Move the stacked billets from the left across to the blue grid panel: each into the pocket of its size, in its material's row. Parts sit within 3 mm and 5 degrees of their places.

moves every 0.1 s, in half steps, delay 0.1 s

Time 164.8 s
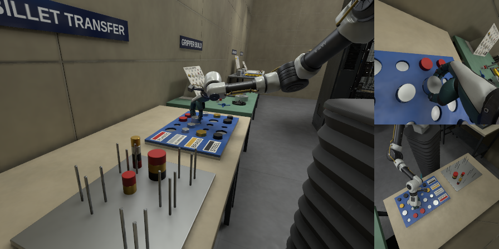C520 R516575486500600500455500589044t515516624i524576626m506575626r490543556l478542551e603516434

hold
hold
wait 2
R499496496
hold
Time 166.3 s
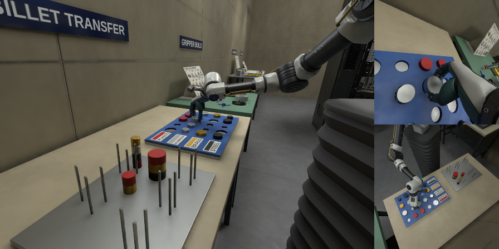C520 R516576486500600500455500589044t515516624i524576626m505575626r490543556l478542551e602517434

R500508497
R500506497
R500506497
R502504499
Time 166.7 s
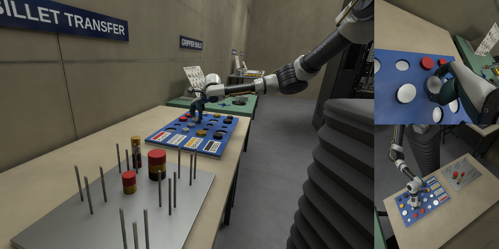C520 R516578486500600500455500589044t515516624i524576626m505575626r490543556l478542551e601518432

hold
hold
hold
Rt500515498i499493499m501493498
R500494497t500501500i500499500m500499500
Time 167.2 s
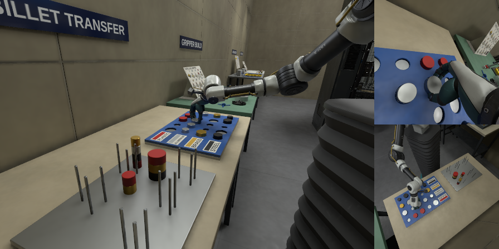C520 R516579487500600500455500589044t515516624i524576626m505575626r490543556l478542551e601519432

Rt500498500i500502500m500502500
Rt500497500i500504500m499504500
R500494497t500493500i500509500m500510500r500499502l500499501
R500490497t500492500r500498504l500499504
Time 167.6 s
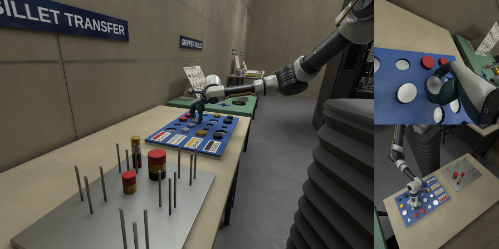C520 R516579487500600500455500589051t515513625i524579626m505578626r490543556l478542551e601518432

R500472497t500496500i500505500r501497505l500499503
R499454493498498501500i500501500m501502500r500499506l501499505
R490444472500486500500
R484450444500472500500t500501500r500500504l500500503
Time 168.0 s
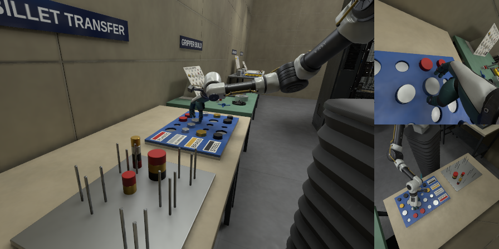C520 R515573486500600500454500589063t515508625i524586626m506585626r490540562l478540555e604513436

R475460423500462500500l500500502
R471470416500460500500r500500502
R470478414499458498500l501500501
R468482415499458498500r500500501l501500501
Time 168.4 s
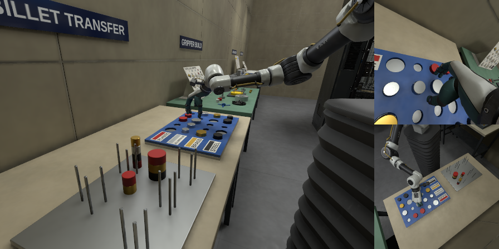C520 R511567474500600501436499577062t515508625i524585626m506585626r490540565l478540558e607510439

R468482415498458501500
R470482414498458501500
R471480416500458500500l500499501
R470480414500458500500
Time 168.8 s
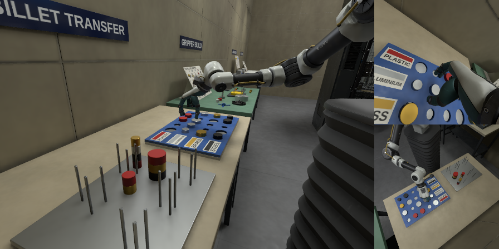C520 R504563455500600500415500552062t515508625i524585626m506585626r490540566l479540559e606513436

R468480415500458500500
R470482414499458498500
R470482414499458498500
R470482414498458501500
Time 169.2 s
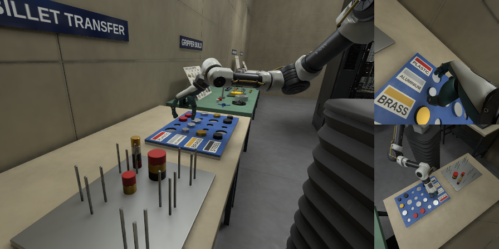C520 R498560439500600500403500526062t515508625i524585626m506585626r490540566l479539560e601521430

R470482417498458501500
R470480417500458500500
R471480416500458500500
R470480414500458500500
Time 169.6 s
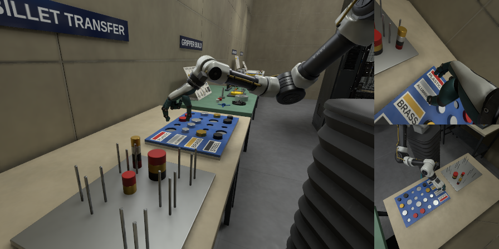C520 R492557422500600500400500497062t515508625i524585626m506585626r490540566l479539560e592528421

R471482416500458500500
R468482415500458500500
R471482416500458500500
R471480416500458500500
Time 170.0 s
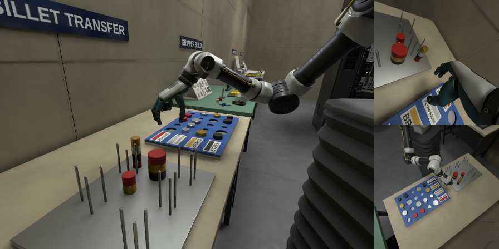C520 R485554406500600500405500469062t515508625i524585626m506585626r490540566l479539560e581533408

R471480416500458500500
R471482416500458500500
R471484416498458501500
R471488416498458501500
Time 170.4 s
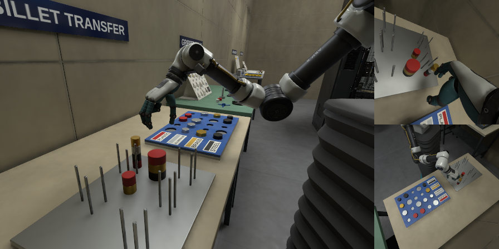C520 R479551390500600500418500443062t515508625i524585626m506585626r490540566l479539560e568533395

R471494416500458500500
R471500416500458500500
R471508416500460500500
R471518416500460500500
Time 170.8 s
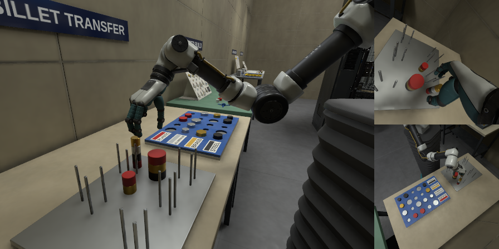C520 R473551373500600500438500422062t515508625i524585626m506585626r490540566l479539560e557530381

R474534416500460500500
R474550419500460500500
R479558435500466500500
R484556451500476503500
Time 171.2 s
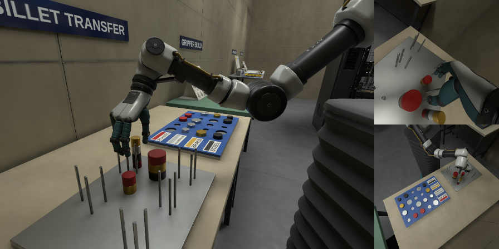C520 R467559357501600500461500408062t515508625i524585626m506585626r490540566l479539560e549523370

R494540474500488503500
R501524489
R502508499
R503504500
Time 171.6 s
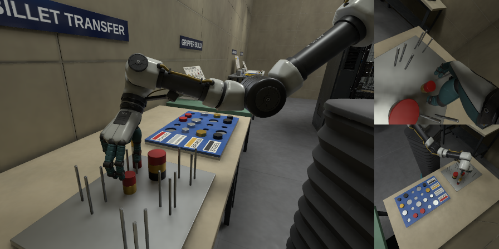C520 R465567353500600500469500405062t515508625i524585626m506585626r490540566l479539560e548522368

R502500499
hold
hold
hold
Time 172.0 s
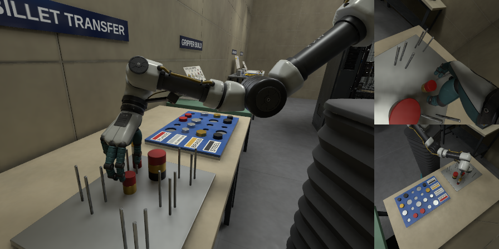C520 R465568353500600500469500405062t515508625i524585626m506585626r490540566l479539560e548522368

hold
hold
R504498499
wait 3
R502510499t500505500i500496500m500494500
R500522497t500511500i500490500m500488500
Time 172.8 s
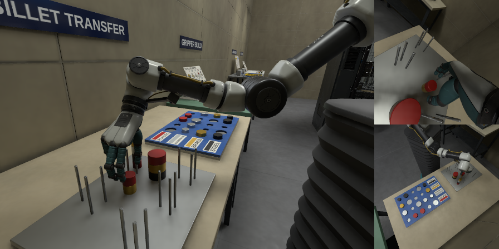C520 R466568353500600500469500405062t515508625i524585626m506585626r490540566l479539560e548523368

R502524496t500511500i500489500m500487500
R502514496t500510499i500488499m500487499
R503506498t500510499i500488499m500494499
Rt500509500i500494500m500494500
